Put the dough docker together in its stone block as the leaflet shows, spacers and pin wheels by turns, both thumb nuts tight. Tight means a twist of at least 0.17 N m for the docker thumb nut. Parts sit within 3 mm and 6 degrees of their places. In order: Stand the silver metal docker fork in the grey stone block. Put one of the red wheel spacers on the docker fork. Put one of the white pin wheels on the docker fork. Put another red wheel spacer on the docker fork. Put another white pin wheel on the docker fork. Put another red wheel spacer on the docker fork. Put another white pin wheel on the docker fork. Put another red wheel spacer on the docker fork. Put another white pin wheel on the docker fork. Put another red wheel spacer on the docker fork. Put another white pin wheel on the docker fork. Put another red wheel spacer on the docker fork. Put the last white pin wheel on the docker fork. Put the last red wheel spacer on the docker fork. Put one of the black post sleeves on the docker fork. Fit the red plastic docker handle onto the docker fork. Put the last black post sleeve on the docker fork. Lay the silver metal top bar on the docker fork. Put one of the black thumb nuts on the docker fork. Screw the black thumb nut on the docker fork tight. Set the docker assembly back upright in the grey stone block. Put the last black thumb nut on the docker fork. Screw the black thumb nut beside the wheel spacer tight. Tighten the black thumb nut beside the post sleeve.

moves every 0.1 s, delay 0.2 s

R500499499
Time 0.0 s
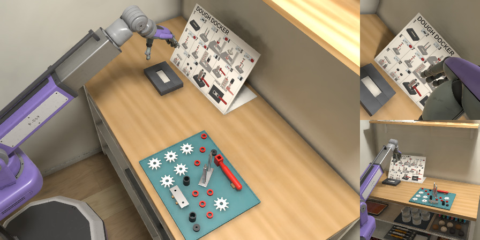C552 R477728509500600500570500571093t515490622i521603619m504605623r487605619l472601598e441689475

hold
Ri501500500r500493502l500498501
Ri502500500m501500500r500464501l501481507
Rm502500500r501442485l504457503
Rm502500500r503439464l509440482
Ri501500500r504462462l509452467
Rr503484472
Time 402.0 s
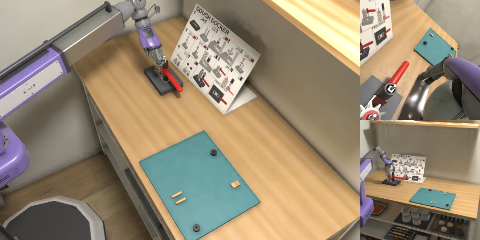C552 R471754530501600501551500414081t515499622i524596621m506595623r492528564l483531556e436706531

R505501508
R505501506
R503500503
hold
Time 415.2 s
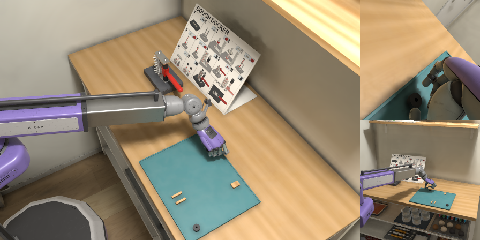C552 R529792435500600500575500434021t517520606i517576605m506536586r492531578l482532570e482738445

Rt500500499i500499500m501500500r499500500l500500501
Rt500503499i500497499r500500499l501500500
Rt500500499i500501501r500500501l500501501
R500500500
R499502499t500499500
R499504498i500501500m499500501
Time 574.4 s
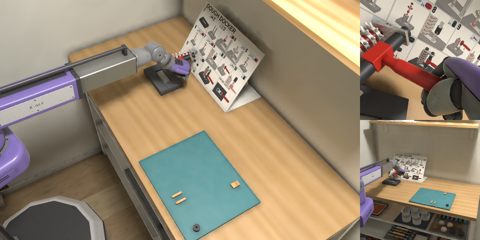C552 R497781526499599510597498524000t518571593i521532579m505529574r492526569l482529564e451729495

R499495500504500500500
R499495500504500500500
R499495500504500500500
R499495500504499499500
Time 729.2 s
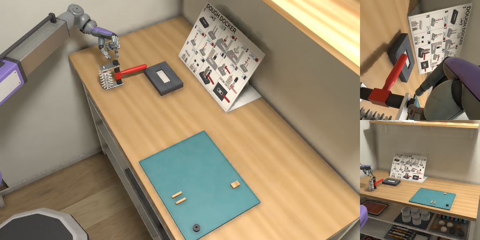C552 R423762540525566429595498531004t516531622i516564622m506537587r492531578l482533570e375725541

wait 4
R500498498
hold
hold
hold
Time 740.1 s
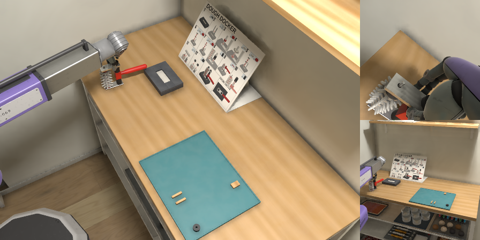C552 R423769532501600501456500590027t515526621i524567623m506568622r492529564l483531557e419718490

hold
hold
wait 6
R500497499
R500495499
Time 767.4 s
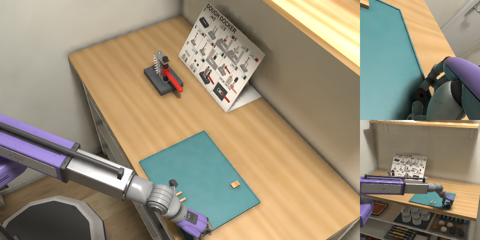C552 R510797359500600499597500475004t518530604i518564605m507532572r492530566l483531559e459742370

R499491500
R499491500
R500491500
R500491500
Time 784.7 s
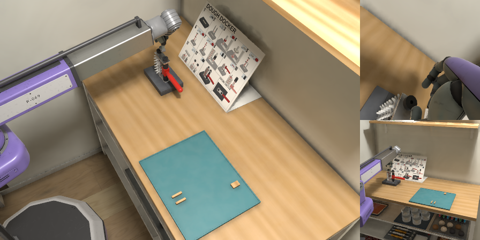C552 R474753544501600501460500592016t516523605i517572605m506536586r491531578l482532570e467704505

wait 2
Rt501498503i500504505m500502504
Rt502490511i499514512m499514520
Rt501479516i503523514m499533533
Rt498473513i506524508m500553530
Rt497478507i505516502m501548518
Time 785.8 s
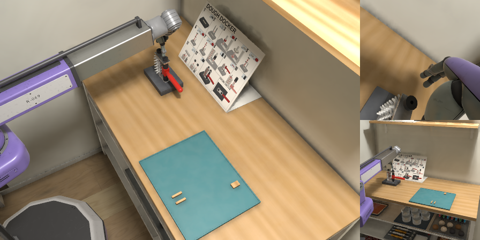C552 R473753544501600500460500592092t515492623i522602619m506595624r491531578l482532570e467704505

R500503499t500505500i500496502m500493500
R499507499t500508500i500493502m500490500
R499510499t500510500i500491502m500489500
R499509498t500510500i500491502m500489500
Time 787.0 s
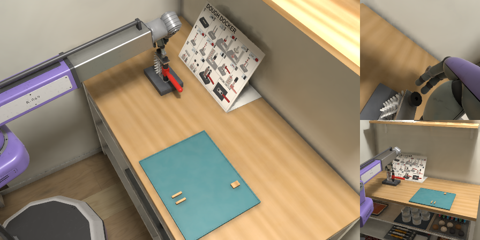C552 R474756543502600499460502592058t514503622i524579623m506574623r491531578l482532570e467707505

Rt501517499
Rt501508499i499500500m500499500
Rt501512498i500498500m500496499r500499497l501500499
Rt501513498i500497500m500496499r500499496l501499496
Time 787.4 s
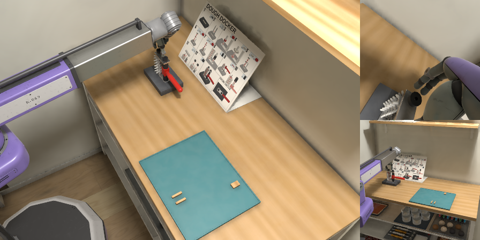C552 R474755543502600499460502592048t515509623i524573623m506572623r491531578l482532570e467706505

Rr500499496l502499496
Rt500507499i500497500r500499496l502499496
Rt500505500i500497500r500499496l501500496
Rt499499501i500502500m500504501r500501504l499502505
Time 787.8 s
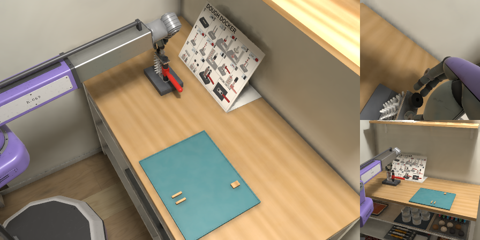C552 R473757544501600499460501592033t516521621i524570623m506568622r491531575l483531567e467708506

Rt499500501r500501503l499501504
Rm500503501r500501503l500500504
Rt500501500r500501501l500501502
Rl500501502
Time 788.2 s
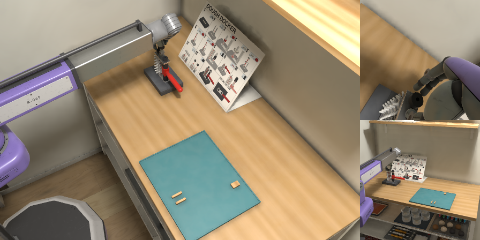C552 R473757544501600500460500592033t515523622i524570623m506571623r491531576l482532568e467708505

Rr500500501l500501502
hold
R500499499
R501499499l500500501
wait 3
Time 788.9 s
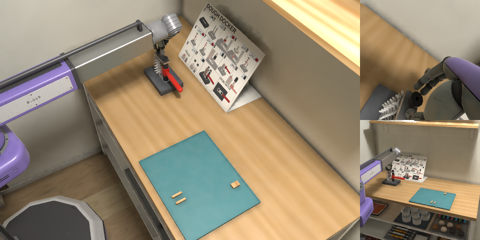C552 R474757544501600500460500592033t515523622i524571623m506571623r491531578l482532570e467708505

Rt500502500i500498500m500497500
Rt500505500i500496500m500495500
Ri500496500m500495500
Rt500504500i500496500m500495500
Rt500504500i500496500m500495500
Rt500504500i500496500m500495500
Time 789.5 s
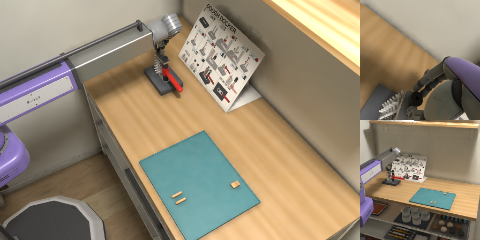C552 R474757544501600500460500592024t515528622i524568623m506566623r491531579l482532570e467708505

Rt500504500i500495500m500499500
Rt500502499i500499500m500498499
Rt501507498i499497499m500495498r500499497l501500498
Rt501509497i499496499m500494498r500499496l501499496
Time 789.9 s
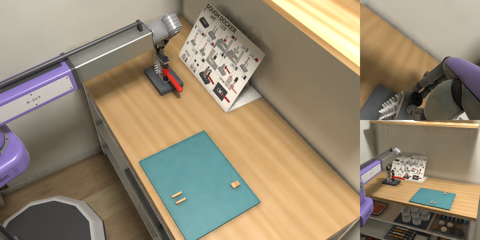C552 R474757544501600500460500592019t515530622i524565623m506564624r491531579l482532570e467708505

Rt501508498r500499496
Rt501508497i499495499m500494498r500499496l501499496
Rr500499496l501499496
Rr500499496
Rr500499496l501500496
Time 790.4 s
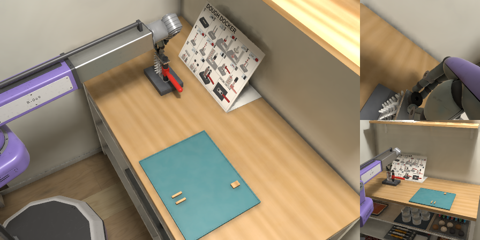C552 R474757544501600500460500592018t515531622i524565623m506563623r492530574l483531566e467708505

Rr500499496l501500496
R500499499500505500500
R500500499500513500500r500499496l500500497
R499500498500523500500
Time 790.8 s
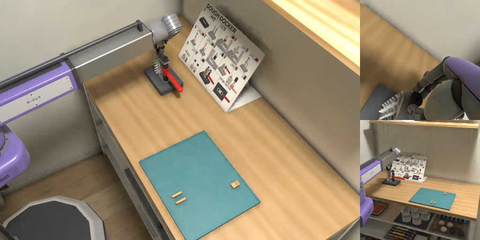C552 R474757544501600500461500592018t515531621i523564623m507563623r492529569l484531560e467708505

R499499498500533499500t501509498r500500496
R499499499500539499500t501510497i500495499m499494498
R500499499500541499500t501512497i499494499m499493498
R499499499500541500500m499493497r500501497l501500500
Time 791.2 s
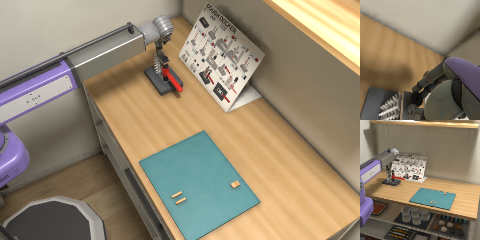C552 R474757544501600500496500600018t515531622i524564623m507563623r492528566l483531558e460708502

R499499499500541499500m500493497
R499499499500540499500
R500499499500541499500
R500499499500541499500
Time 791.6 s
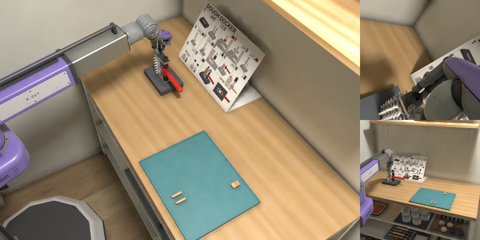C552 R474757544500600499551501586017t515531622i523564623m506562623r492529564l484531557e445708502

R499499499500541499500
R499499500499541499500
R500499500499541499500
R500499500499541499500
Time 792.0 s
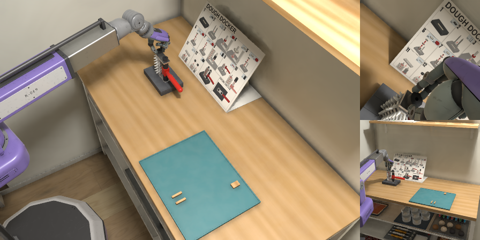C552 R474757544500600500589500546017t515531622i523564623m506563623r492529564l484531557e434708509

R500499499499541500500
R500499499499542500500
R500500499499542500500
R501500499499542500500
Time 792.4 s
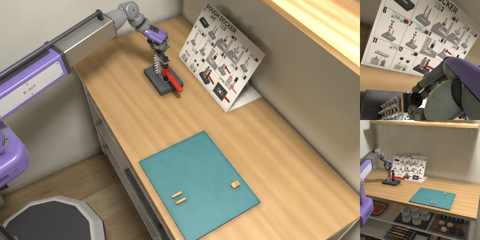C552 R474757544499600499600501490017t514531622i523564623m506562623r492529564l484531557e430708522

R501499499499541500500
R500499499499541500500
R500500499499541500500
R500499499499536500500
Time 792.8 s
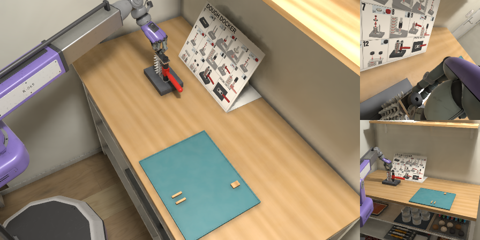C552 R474757544499600500578500438017t514531622i523564623m506562623r492529564l484531557e434708537

R501499498499528501500t503513496m500494498
R500499498500517501500
hold
hold
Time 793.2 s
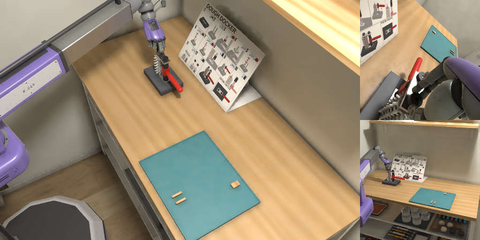C552 R474757544500600500543500410017t515531622i523563623m506562623r492529564l484531557e442708547

hold
Rt501508497i500497499m500496498r500500499
Rt500502500i500499500m500499500
Rt500499500i500501500m500501500r499500500l499500500
Rr499500500l499500500
Rt500500499i500501500m500501500r500500499l501500500
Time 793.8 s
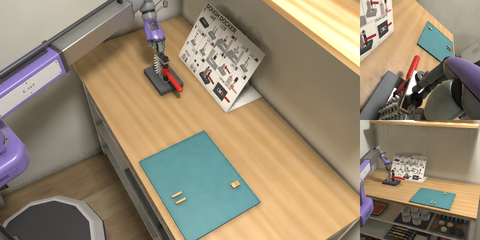C552 R474757544499600500540500408019t515529622i524564623m506563623r492529564l484531557e444708548

Rt500499500i500501500m500501500r501500500l501500500
Rt500497500i500504500m500504500
Rt501494500i500507500m500508500r500500503l500500502
Rt501495500i500505500m500506500r499500503l500500508
Rt500498500r499501509l499500507
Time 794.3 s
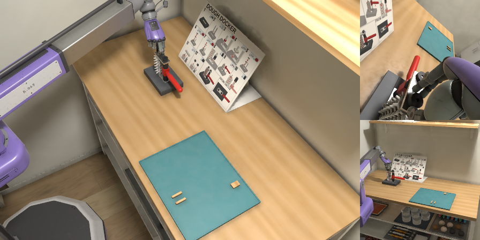C552 R474757544499600500540500408025t514527622i524567623m506566623r493529565l483531556e444708548

Rl499501509
Rr499501504
Rr499502505l500502506
Rr500501503l500501502
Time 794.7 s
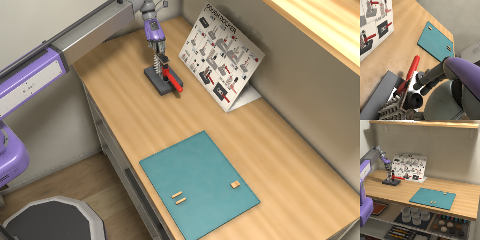C552 R474757544499600500540500408032t515523622i524571623m506571623r492530574l482531566e444708548

Rr500501503l500501502
Rl500501502
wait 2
R500499499500495500500
R500499499500488500500
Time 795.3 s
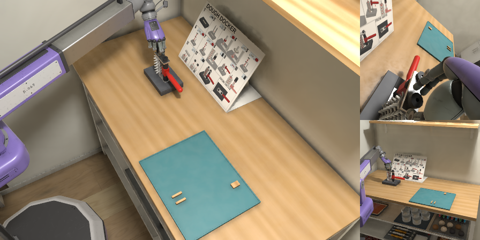C552 R474757544499600500540500408032t515524622i524571623m506571623r491531578l482533570e444708548

R500498499500473500500
R500498498500456500500
R499498498500446500500
R499499498501443499500
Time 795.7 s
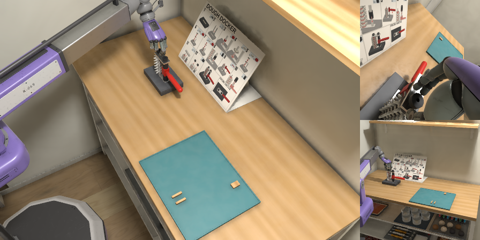C552 R474757544499600499563500422032t515524622i524571623m506571623r491531578l482533570e440708546

R500499498501443499500
R500499498501443499500
R499499498501442500500
R499499498501443500500
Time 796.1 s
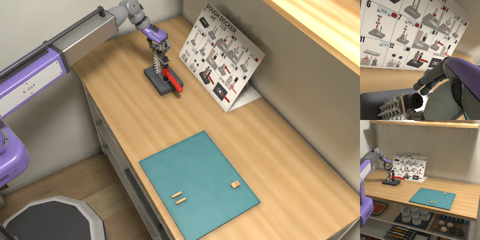C552 R474757544499600498600501490032t515524622i524571623m506571623r491531578l482533570e430708527

R500499498502443500500
R501498498502443500500
R501498497502443500500
R501499498502442500500
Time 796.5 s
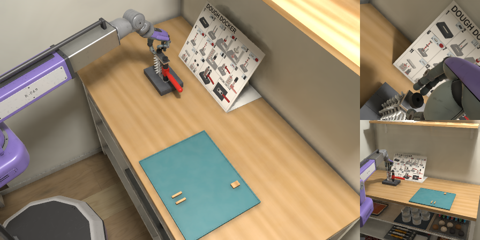C552 R474758544500600498576501565032t515524622i524571623m506571623r491531578l482533570e435708509

R501499498502442501500
R500498499501443501500
R500498499501451501500
R500498499501462502500
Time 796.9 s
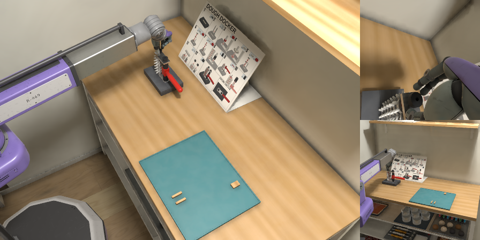C552 R474757544502600499506501600032t515524622i524571623m506571623r491531578l482533570e452708501

R500499498501476502500
hold
hold
hold
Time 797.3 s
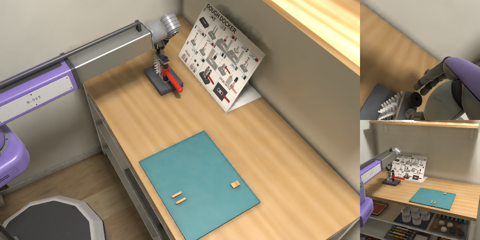C552 R474757544501600501461500592032t515524622i524571623m506571623r491531578l482533570e466708505

hold
Rt500503500i500494500m500497500
Rt500506500i500492500m500494500
Ri500491499
Rt500505500i500492499m500494500
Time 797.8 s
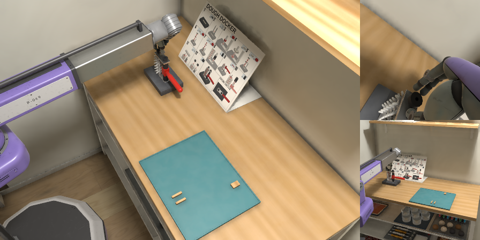C552 R474757544501600501461499592029t515525622i524568623m506570623r491531578l482533570e467708505

Rt500505500i500498500m500494500
Rt500500499m500494500
Rt500503499i499498499m500498499
Rt501507498i499495499m500497498r500500498l501499499
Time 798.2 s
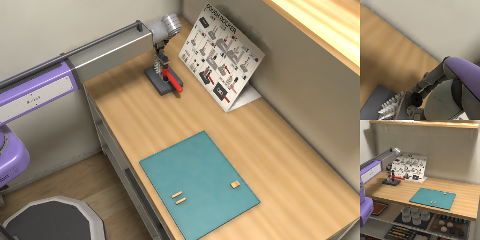C552 R474757544501600501461499592019t515529623i524563623m506563624r491531578l482533570e467708505

Rt501511497i499494499m500496498r500499496l501499496
Rl502499496
Rr500499496l502499496
Ri499494499m499495498r500499496l501500496
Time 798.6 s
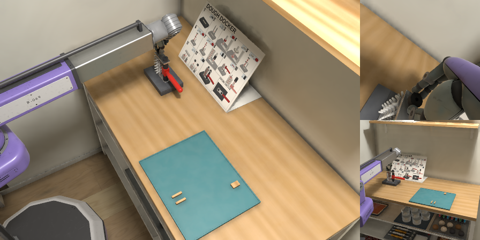C552 R474757544501600501461499592018t515530622i524563623m507563623r491531576l482532568e467708505

R500499499500505500500r500499496l501499496
R500499499500512500500t501510497r500499496l501499496
R500500498500523500500r500499496l501500496
R500500498500533499500m500495498r500499496l501500497
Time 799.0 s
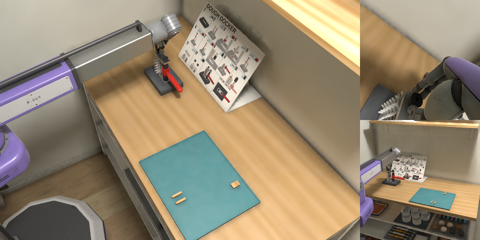C552 R474757544501600501465500594017t514530622i524562623m506562623r492530572l483531562e467709505

R499499498499539499500t502511497i499494499m500494498r500499496l500500498
R499499499500541499500t502512496i499493498r500499496l500500498
R499499499500541500500t502513496r500500496
R500499499500540499500m500494497
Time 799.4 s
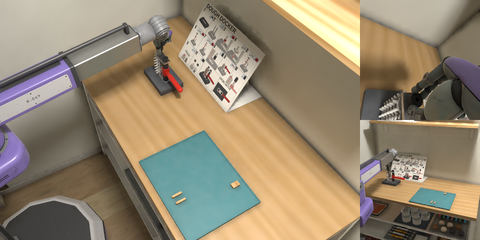C552 R474757544501600499510501599017t514530622i524562623m506562623r492528568l484530558e456708501

R500499499500541499500r500500497
R499499499500541499500
R499499499500541499500
R499499499500541499500
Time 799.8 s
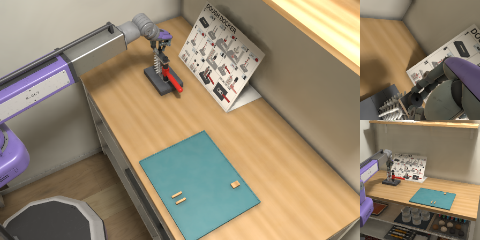C552 R474758544500600499562501578017t514530622i524562623m506562623r492528565l483531557e442709503

R500499499500541499500
R500499499499541499500
R500499499499542500500
R500499499499542500500
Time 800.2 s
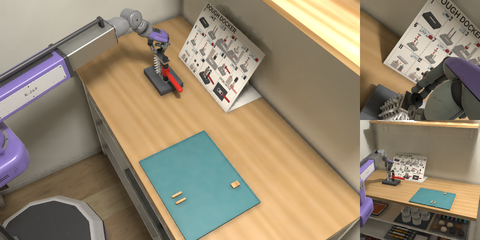C552 R474758544500600500595500532017t514530622i524562623m506562623r492528565l483531557e432709512

R499499499499541500500t504513496r500501498
R499499499499541499500
R500498499499541500500
R500498500499541500500
